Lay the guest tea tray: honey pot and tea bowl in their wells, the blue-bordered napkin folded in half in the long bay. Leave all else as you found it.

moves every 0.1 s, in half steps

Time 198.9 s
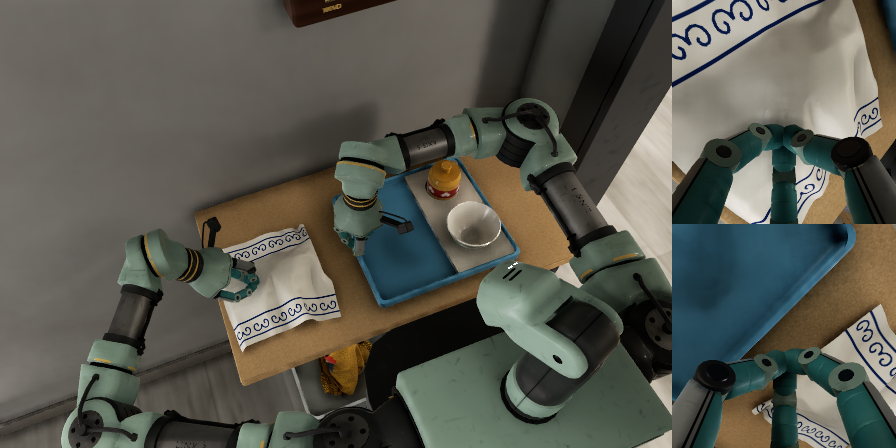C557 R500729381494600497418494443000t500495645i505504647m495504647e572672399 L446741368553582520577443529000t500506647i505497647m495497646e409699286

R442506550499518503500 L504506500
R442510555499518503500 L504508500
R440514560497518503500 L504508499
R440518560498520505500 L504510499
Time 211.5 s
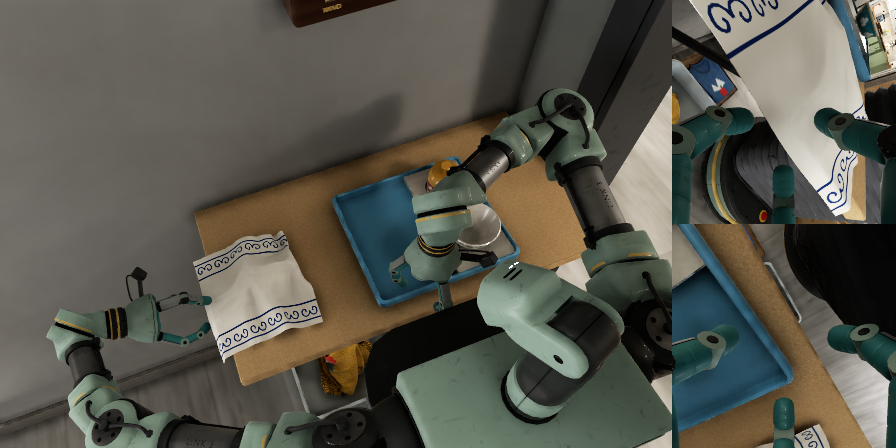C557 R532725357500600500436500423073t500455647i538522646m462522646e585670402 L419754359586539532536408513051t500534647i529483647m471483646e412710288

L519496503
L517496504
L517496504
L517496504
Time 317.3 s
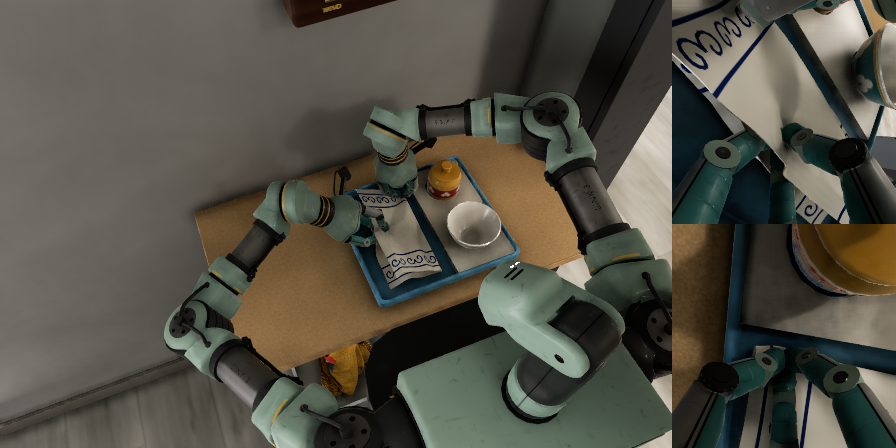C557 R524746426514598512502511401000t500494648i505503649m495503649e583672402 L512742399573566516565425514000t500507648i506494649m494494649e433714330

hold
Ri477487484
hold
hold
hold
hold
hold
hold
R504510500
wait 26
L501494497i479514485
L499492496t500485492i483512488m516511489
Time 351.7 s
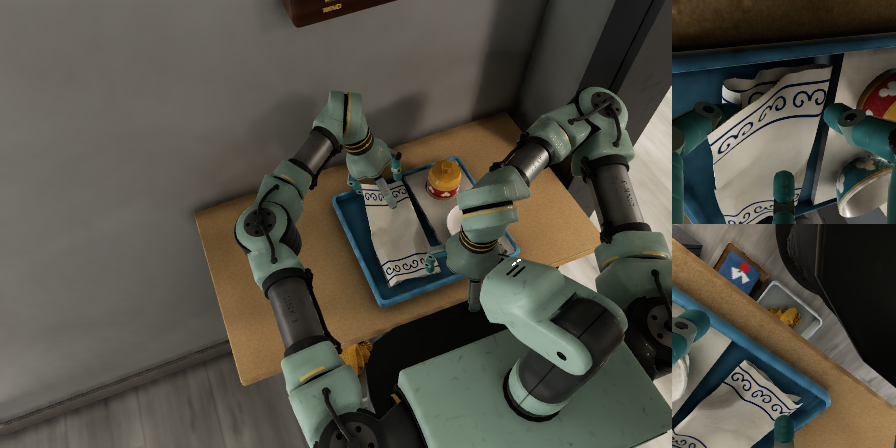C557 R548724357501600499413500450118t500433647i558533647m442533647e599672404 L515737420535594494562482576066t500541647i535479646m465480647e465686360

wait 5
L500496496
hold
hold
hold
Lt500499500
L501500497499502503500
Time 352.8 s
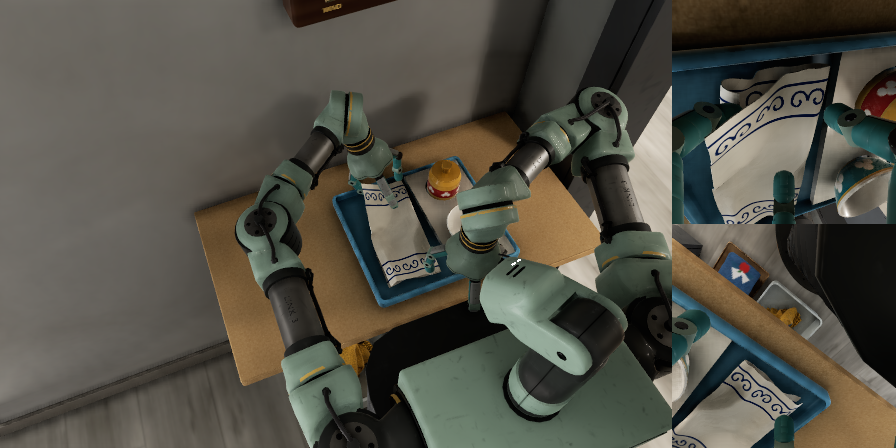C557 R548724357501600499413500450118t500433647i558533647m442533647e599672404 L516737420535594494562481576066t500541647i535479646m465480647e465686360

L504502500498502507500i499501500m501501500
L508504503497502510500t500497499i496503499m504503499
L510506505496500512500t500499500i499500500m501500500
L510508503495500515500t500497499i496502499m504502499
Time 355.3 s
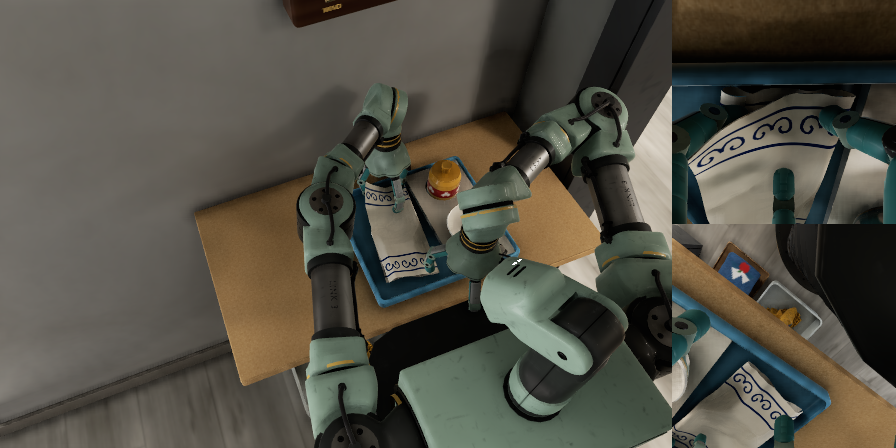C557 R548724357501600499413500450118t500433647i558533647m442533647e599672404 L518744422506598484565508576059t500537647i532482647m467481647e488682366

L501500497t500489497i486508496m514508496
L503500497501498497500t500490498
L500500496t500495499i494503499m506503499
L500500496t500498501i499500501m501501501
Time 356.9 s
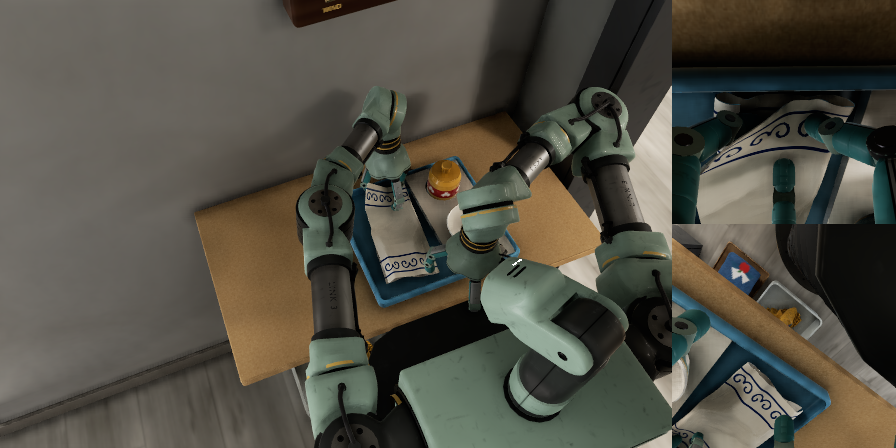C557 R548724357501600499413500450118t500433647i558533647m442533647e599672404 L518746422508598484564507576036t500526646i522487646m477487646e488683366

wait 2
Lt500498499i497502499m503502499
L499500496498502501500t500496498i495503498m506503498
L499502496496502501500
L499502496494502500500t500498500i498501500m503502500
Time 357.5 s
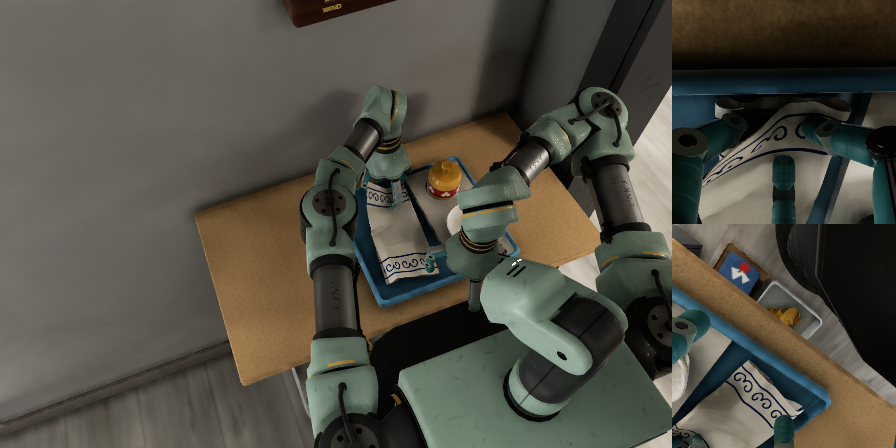C557 R548724357501600499413500450118t500433647i558533647m442533647e599672404 L518746422507598483565508576028t500523645i518489644m481489645e489683366

L498500494494500500500i500500501m500500501
L498502494t500500501i501500501
hold
L498504494497500499500
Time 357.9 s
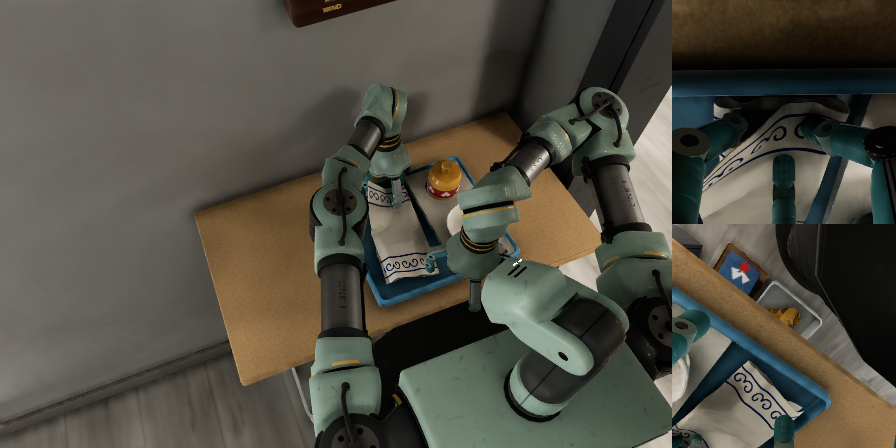C557 R549724357501600499413500450118t500433647i558533647m442533647e599672404 L518746422507598481565510576028t500523645i518489645m481489645e493684366

L497504493i501500501m499499501
L496504491498500501500t500503501i503498501m497499501
L496504489t500507501i507496501m494496501
L493504488t500508501i508495501m493496500
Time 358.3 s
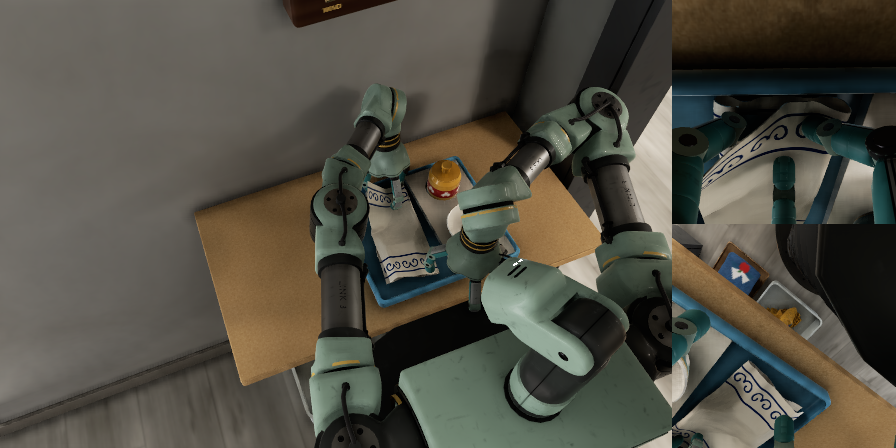C557 R549724357501600499414500450118t500433647i558533647m442533647e599672404 L518746422508598480565510575033t500524645i520488645m478487646e493684366

L493504488t500509501i509495501m494496500
L493502488t500511502i510494502m495497500
L493502488t500513502i512492502m495497500
Lt500513502i512492502
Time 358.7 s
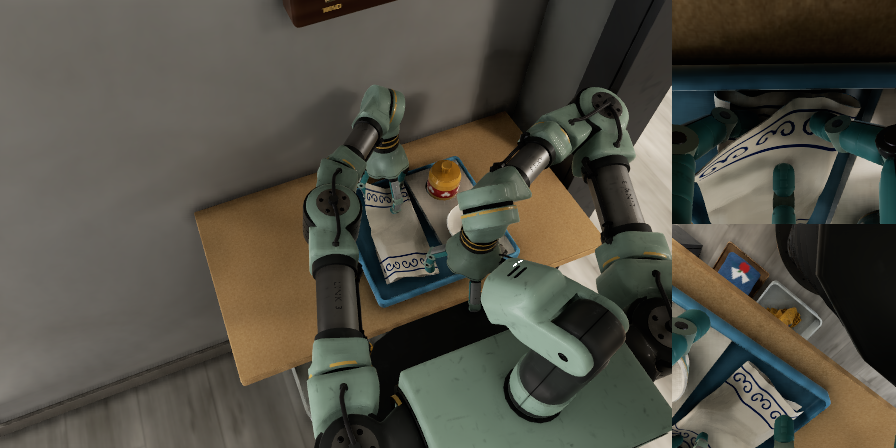C557 R548724357501600499413500450118t500433647i558533647m442533647e599672404 L517746421507598480565510575045t500530645i525486645m472484646e490683366

L496504489t500515502i514491501m495497500
L494504490t500514502i513491501
L494504490t500515502i514491501m496498500
L494504490t500514501i512492501
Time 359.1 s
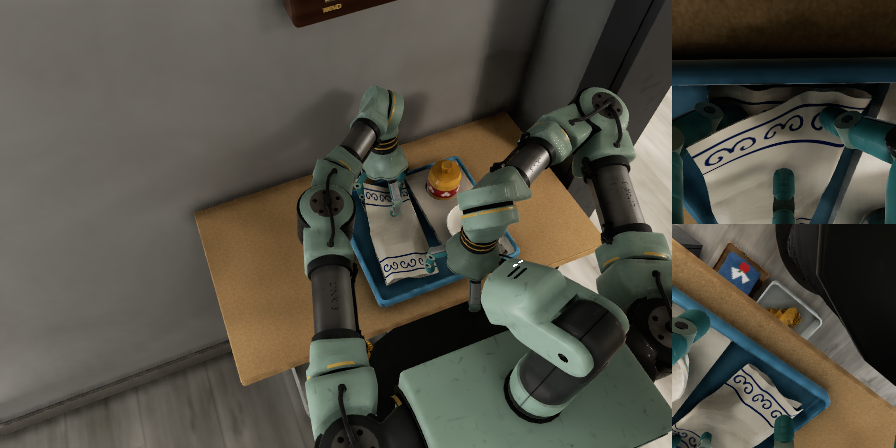C557 R548724357501600499413500450118t500433647i558533647m442533647e599672404 L517746420507598480565510575061t500538646i534480646m468481646e488683366

L494504490t500516501i512492501m496498500
L494504490t500514501
L494504490t500514501i511493501m496498500
L494504490m497498500
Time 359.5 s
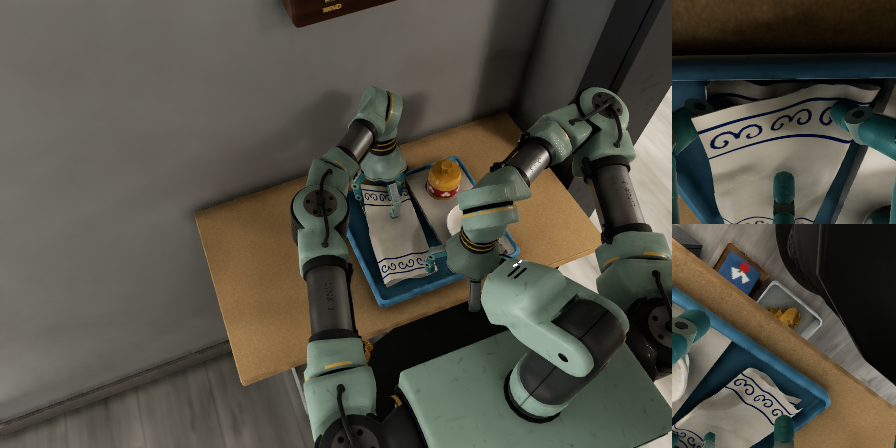C557 R548724357501600499413500450118t500433647i558533647m442533647e599672404 L516746419507598481565510575075t500547646i541476646m463479646e485683365

L495504491t500513500i510493501m496498500
L495504491m497498500
L495504491t500511499i511492500m496497500
L492504490t500509499i507494500m501500500
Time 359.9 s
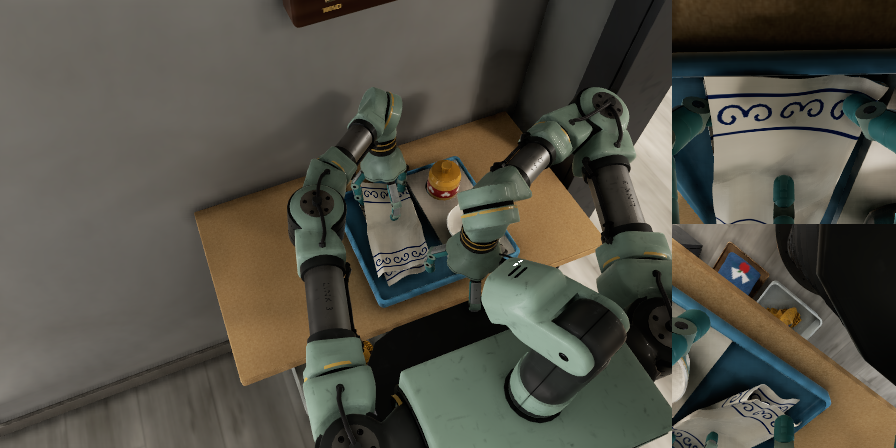C557 R549724357501600499413500450118t500433647i558533647m442533647e599672404 L516745419507598481565510575086t500557646i543476646m460476646e484683365

L491504488t500506500i506495501m502502500
L489502489t500497501i501498501m496498501
L489502489t500493501i503496501m493496500
L489502489t500492501i504494501m493496500
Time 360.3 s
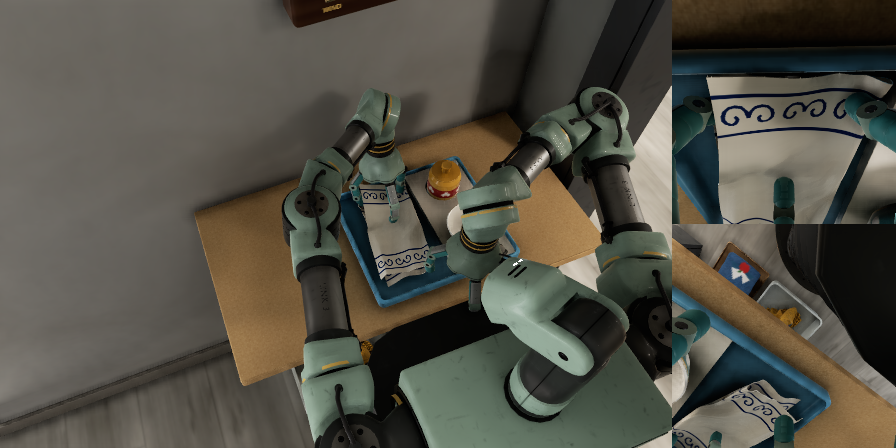C557 R549724357501600499413500450118t500433647i558533647m442533647e599672404 L515745418507598481565510575087t500556647i543477646m456475647e482682365

L491502488t500496500i507492500m494497499
L493502488t500498500i508491500
L493502488t500502500i511490500m496498500
L492502490i511490500m497498500
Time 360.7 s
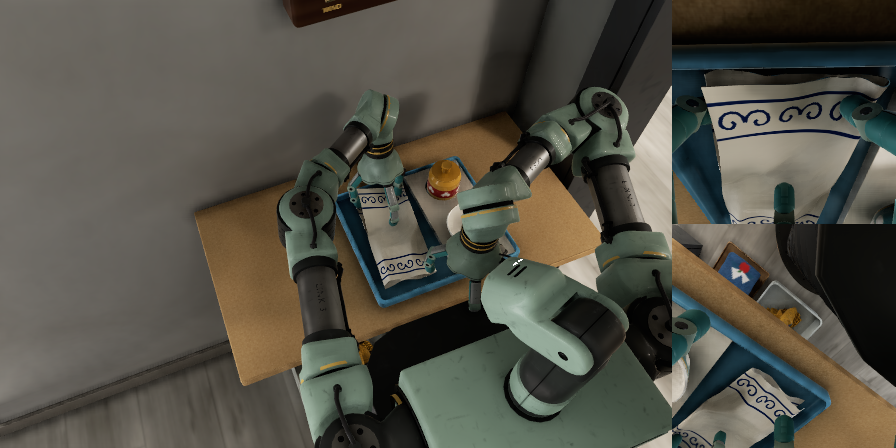C557 R549724357501600499413500450118t500433647i558533647m442533647e599672404 L514745417507598480565510575093t500554647i546474647m452472646e480682365

L492502490t500505500i513490499m496497500
L492502490t500506500i513490499m497498500
L492502490i512491498
Lt500505499i511491498
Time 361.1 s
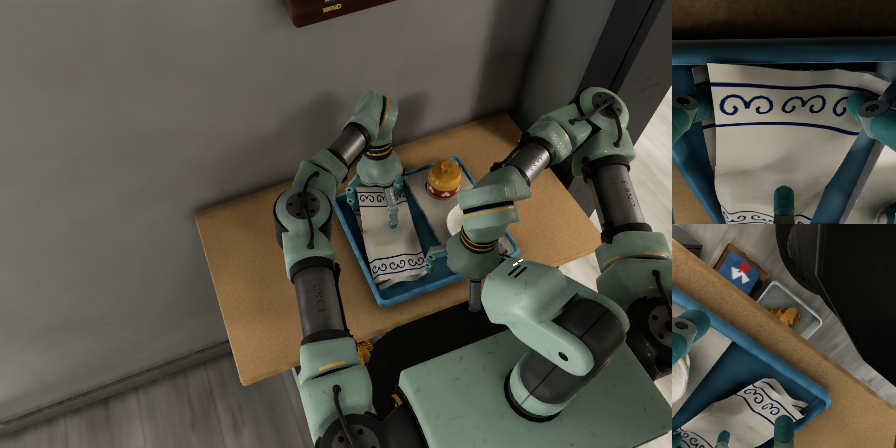C557 R549724357501600499413500450118t500433647i558533647m442533647e599672404 L514745416507598480565511575102t500559647i551470647m449470646e479682364

hold
Li508494499
L496502495
Lt500502500
Li505496500
Lt500501501i505497500
Lt500500501i504497500
Li504498500m501501500
Lt500494500i494504501m507504500
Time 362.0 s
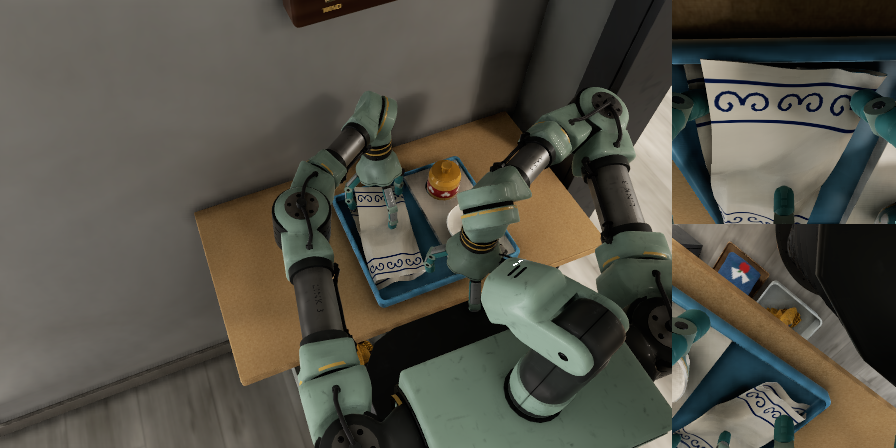C557 R549724357501600499413500450118t500433647i558533647m442533647e599672404 L513745416507598480565511575107t500561647i554468646m449470646e478682364

Lt500489500i486509501m514508500
L496504495t500484500i480512500m518511499
L500504494t500489500i485510500m512507500
Lt500494499i491507499m504502499
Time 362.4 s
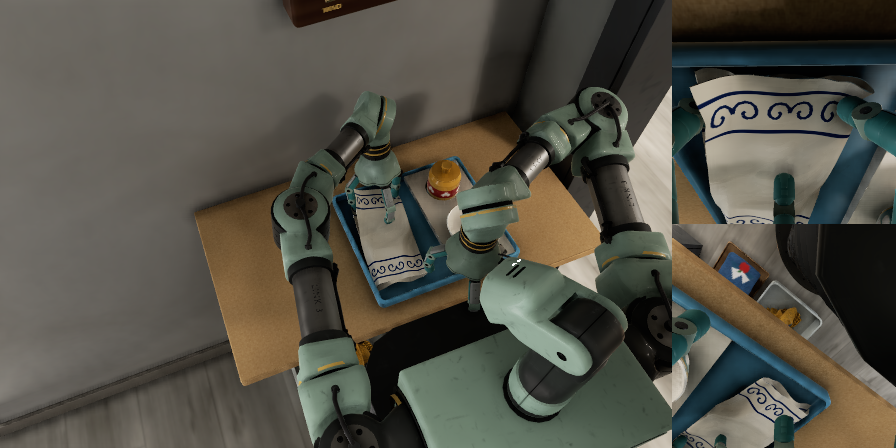C557 R548724357501600499413500450118t500433647i558533647m442533647e599672404 L513745416507598481565510575077t500551647i541476647m464480646e478682364

L502504493499498498500t500495499
L501504491497496499500t500496500i502499500m497498501
L502502493497494499500
L502504493498494501500
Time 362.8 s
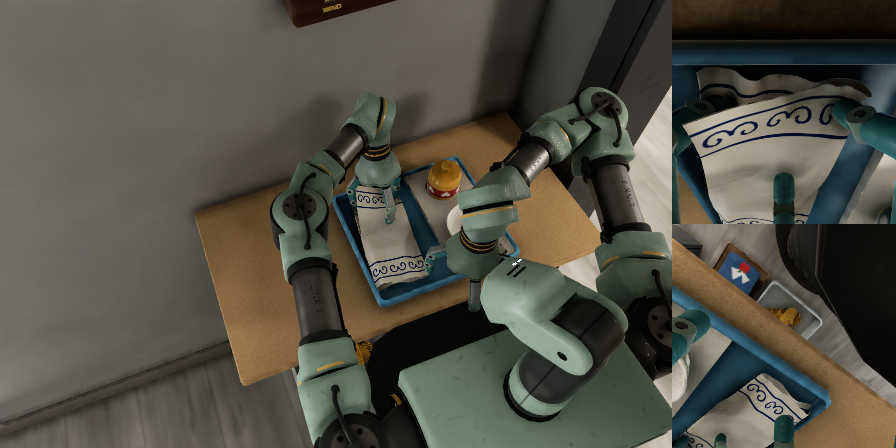C557 R548724357501600499413500450118t500433647i558533647m442533647e599672404 L513745416508598480564510576076t500548646i540478646m463478647e478683364

L502504493500494500500
L501504491500494500500
L501504491499494498500i499499500
L501504491497492499500
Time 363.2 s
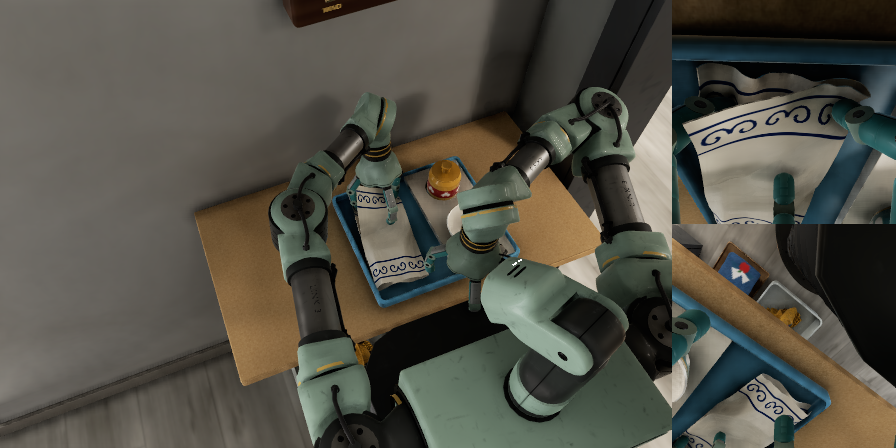C557 R548724357501600499413500450118t500433647i558533647m442533647e599672404 L513745416508598481562510578076t500548647i542478646m462478647e477683364

L503504490497492499500
L503504490497492499500
L503504490497492499500
hold
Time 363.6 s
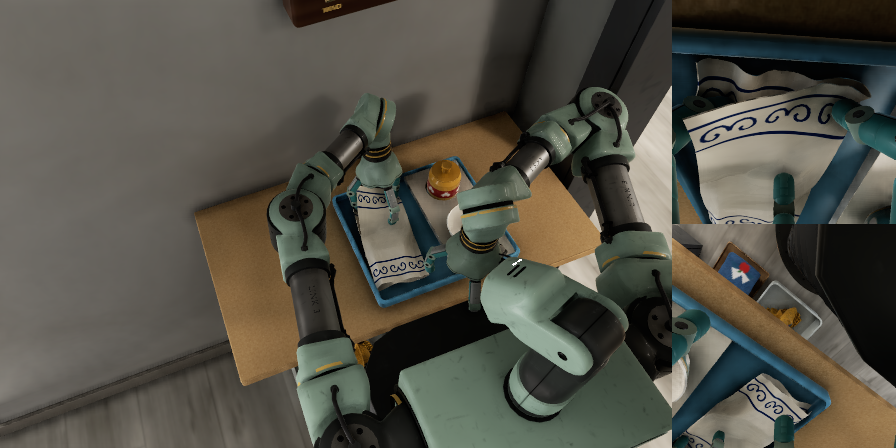C557 R548724357501600499413500450118t500433647i558533647m442533647e599672404 L514745415509598481559510580077t500548647i542478646m462478647e476683364

L503506490497494499500
L503504490497492499500
hold
L503504490497492499500
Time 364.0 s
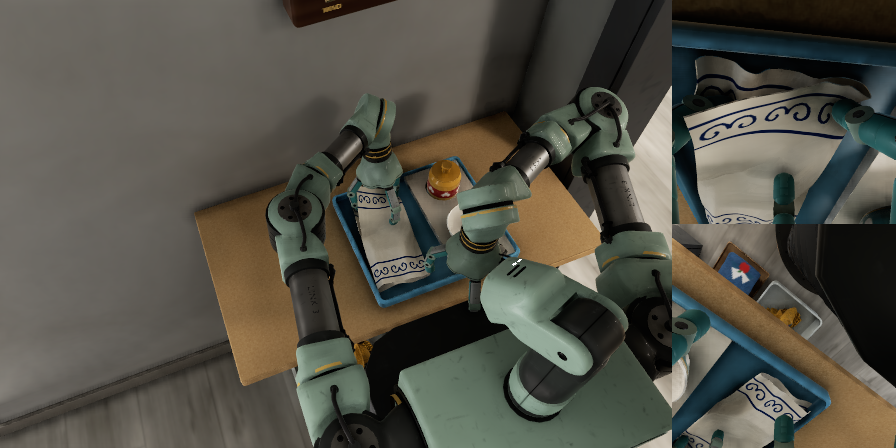C557 R548724357501600499413500450118t500433647i558533647m442533647e599672404 L514745415509598482555510583077t500548647i543478646m462478647e476683364

L503504490499492498500
hold
L503504490497492499500
L503504490497494499500
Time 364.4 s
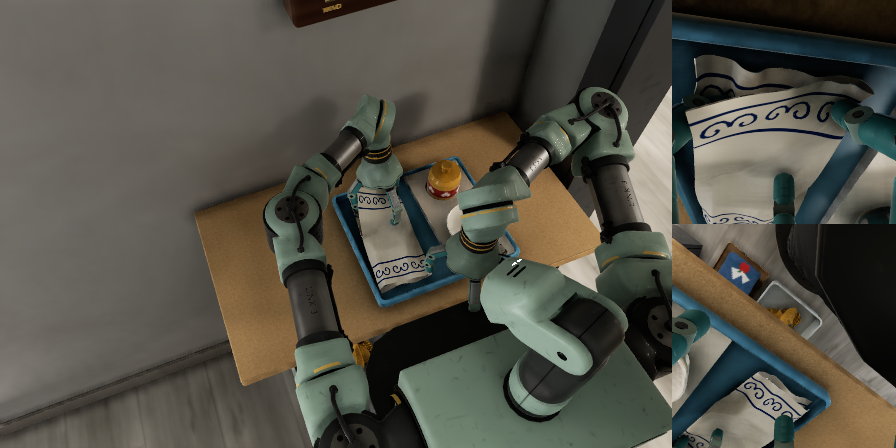C557 R548724357501600499413500450118t500433647i558533647m442533647e599672404 L514745415510598482553510584077t500547647i543479646m462478647e475684363

L503504490497494499500
hold
L502504493
hold
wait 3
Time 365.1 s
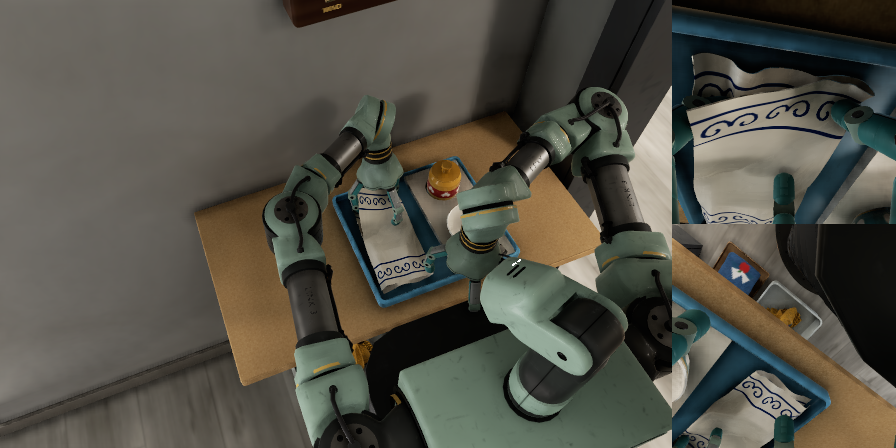C557 R548724357501600499413500450118t500433647i558533647m442533647e599672404 L515745414510598482551510585077t500547647i543478646m462478647e475684363

L503504492497498499500t500501500i499498501m498499500
Lt500503500i501497501m495497500
L505504492499496498500t500502500i500498501m496498500
L503504492499496498500t500504500i501495501m495497500
L503504492499496498500
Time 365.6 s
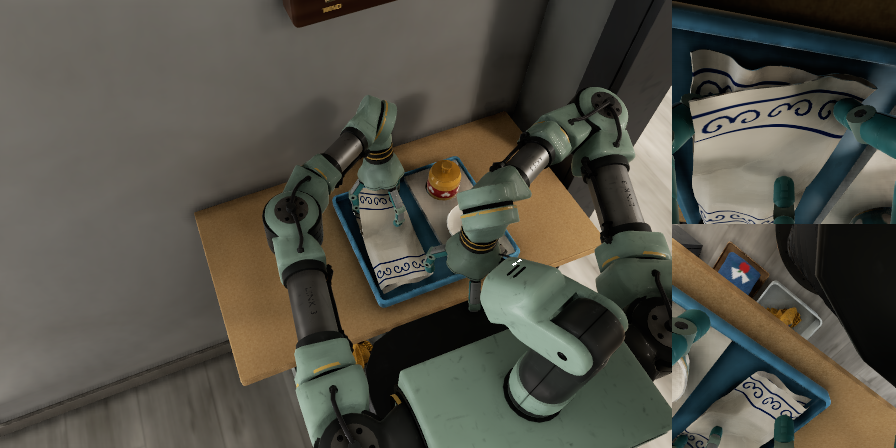C557 R548724357501600499413500450118t500433647i558533647m442533647e599672404 L515745414510598482550510586082t500549647i544478646m459476647e475684363

Lt500505500i501493501m496498500
L503504492497496499500t500504500
Lt500505500i502491501m498499500
Lt500505500i502490501m498499500
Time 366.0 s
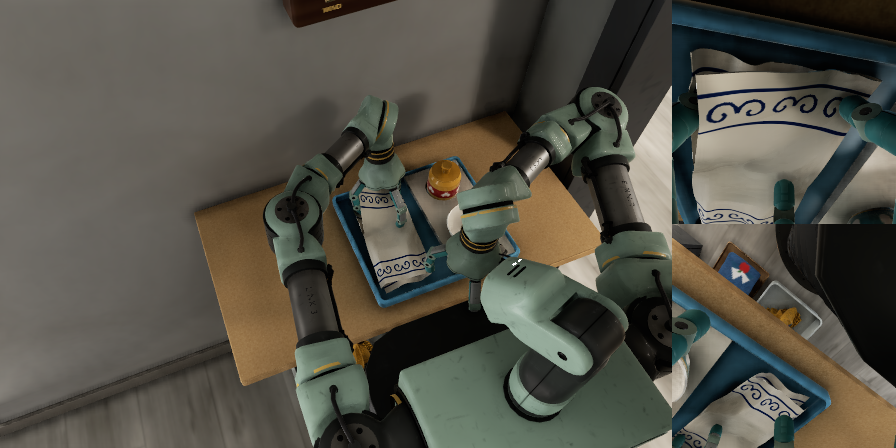C557 R548724357501600499413500450118t500433647i558533647m442533647e599672404 L516745414510598482549511587089t500553647i546477646m455474647e475684363

L502504493499496496500t500505500i502490501
Lt500506500i504491500m497498500
L502506493499494498500i504491500
L502506493t500504500i505491500m497498500
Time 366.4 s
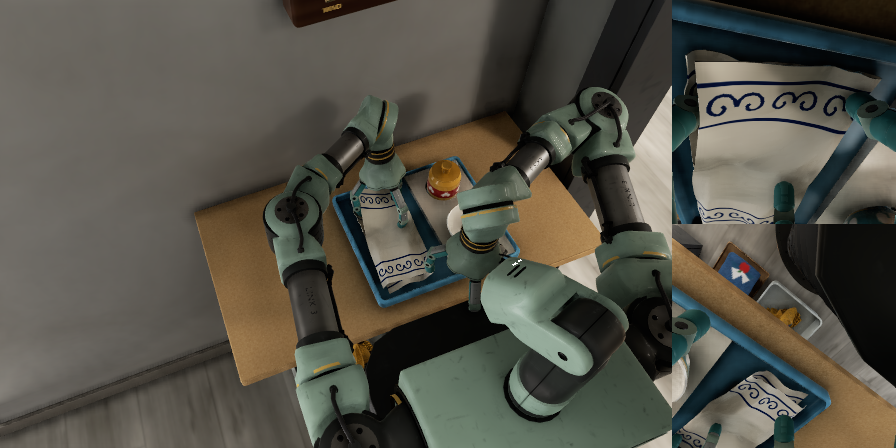C557 R548724357501600499413500450118t500433647i558533647m442533647e599672404 L516745414511598482548510587095t500558647i547473647m453473647e475684363

L501504491
L500504494499496498500t500504499i506492499
L500504494t500503500
L500504494499496496500t500503500i506494499m498499500
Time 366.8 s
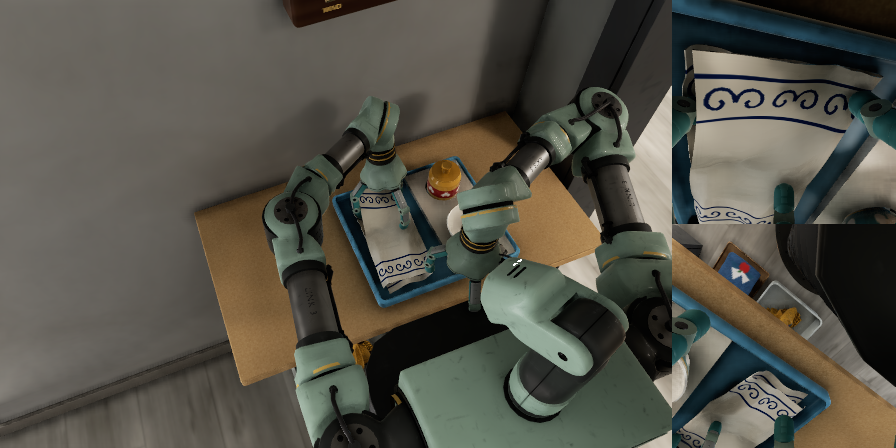C557 R548724357501600499413500450118t500433647i558533647m442533647e599672404 L516745414511598483546511588102t500560646i550468646m451472647e475684363

L500504494499496498500
L500504496499496498500t500504500i505497500m497498500
L502504495t500503500i505498500
L502504495499496498500t500504500i506498500
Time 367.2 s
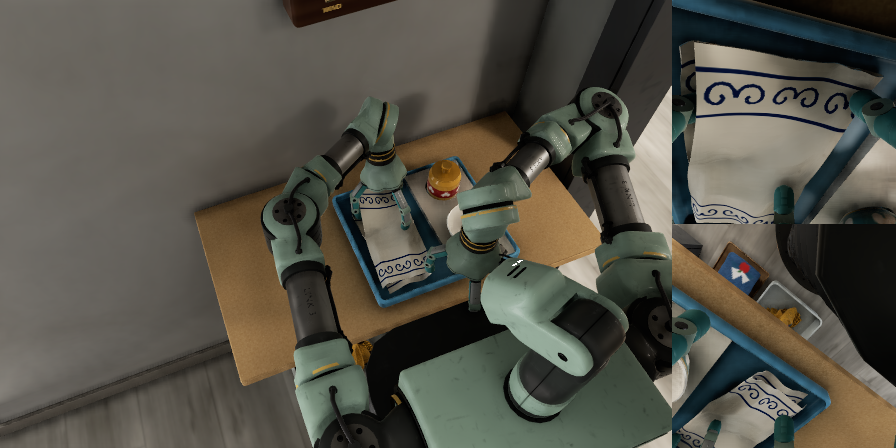C557 R548724357501600499413500450118t500433647i558533647m442533647e599672404 L517745414511598483545510589105t500561647i552467646m449470647e474684363

hold
L500504496497496499500i505499500
L500506496i504499500
hold
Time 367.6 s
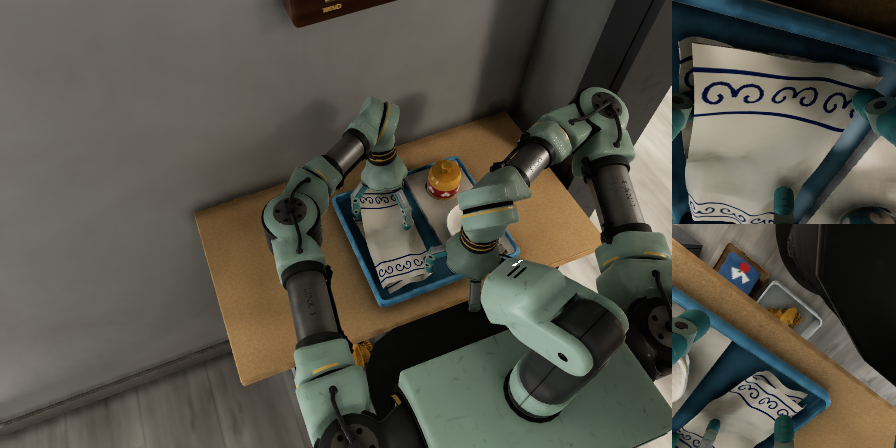C557 R548724357501600499413500450118t500433647i558533647m442533647e599672404 L517745413511598483543511589108t500563647i554467646m448470647e474684363

Li503499500
L499504496499500498500t500498500i499502500m502501500
Lt500493500i492505501m507504500
Lt500488501i486509501m513507500
Li486509501m512507500
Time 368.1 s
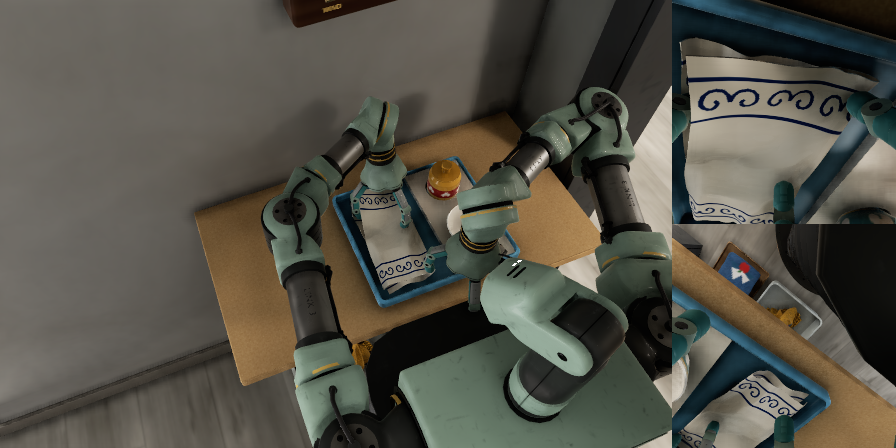C557 R548724357501600499413500450118t500433647i558533647m442533647e599672404 L517745414511598483543510590096t500557647i551469647m456474647e474684363

Lt500492500i489508500m505503499
hold
L502504493t500494499
Li498502500
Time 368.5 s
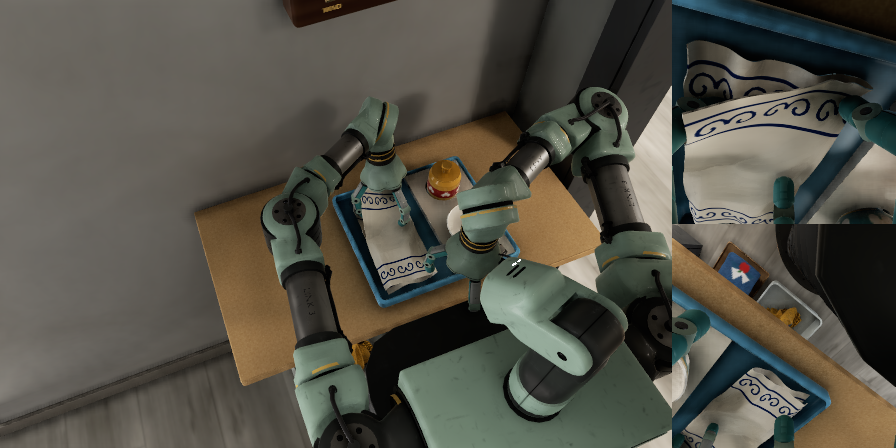C557 R548724357501600499413500450118t500433647i558533647m442533647e599672404 L517745414512598483543510590085t500552646i545474646m459476646e474685363

Lt500495500i497502500m501501500
Lt500498500i499501500m499499500
Lt500498500m499500500
Li498501500m499500500
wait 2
L502500493498500501500
L502500493495500504500
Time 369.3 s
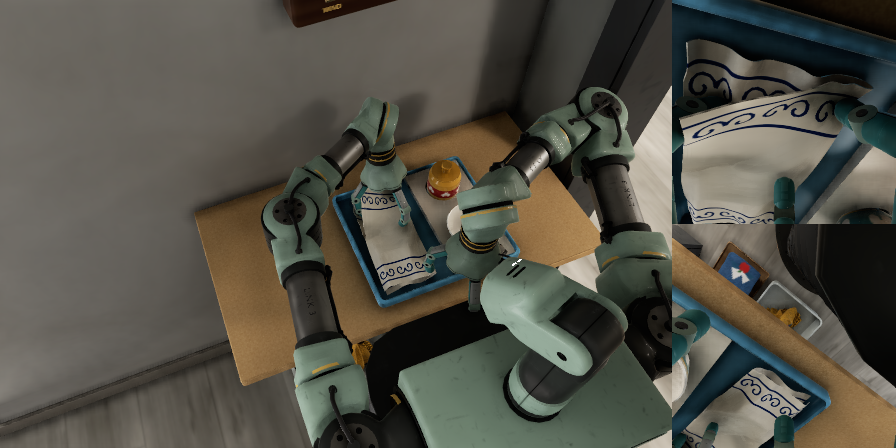C557 R548724357501600499413500450118t500433647i558533647m442533647e599672404 L517745414511598483543511590084t500550646i545474646m458476646e474685363

L502498493494500507500t500503501i501499501m497498501
L502496493492500507500t500503500m496497500
L502496493493500509500t500513500i510494500m488493500
L502494493491500510500t500505500i503499500m496497500
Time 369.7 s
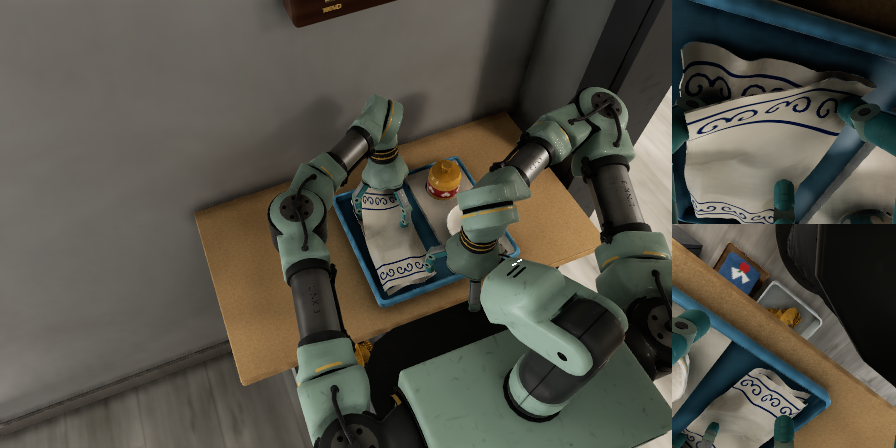C557 R548724357501600499413500450118t500433647i558533647m442533647e599672404 L517745413508598480542515589091t500552646i547473647m454473647e477683364

L502494493493500509500t500514500i509495500m491495500
L501494491493500509500t500510500i503499500m497498500
L498496490494500507500t500520499i510495500m490495500
L498496490494500507500t500512499i502499500m497498500
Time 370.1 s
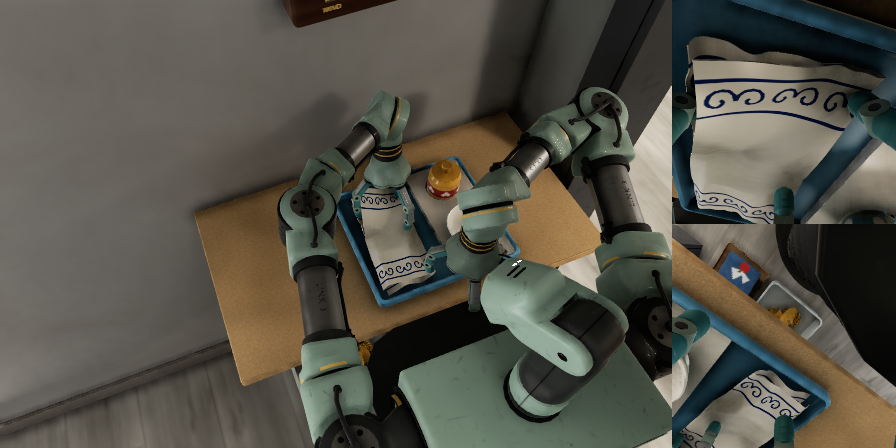C557 R548724357501600499414500450118t500433647i558533647m442533647e599672404 L517744412504597477541520589105t500560647i553469647m447469647e481681365

L498496490t500520497i509495499m491495499
L498498490496502506500t500514497i502499499m498499499
L498498490t500520496i508495500m492495500
L496498489t500510498i502499500m498499500
